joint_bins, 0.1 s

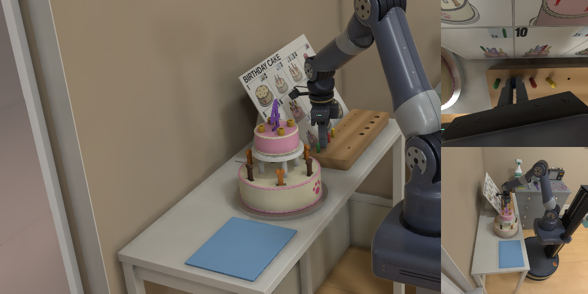R joints 32 36 89 0 55 -47, 443 -239 889, 0 0 -100, 27 -96 0, 9. Torso joints 465. Base. Camera -323 1450 1740, 50 -76 -41, -85 -51 -11

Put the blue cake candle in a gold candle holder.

128 124 126 128 134 128 19 128 128 128 128
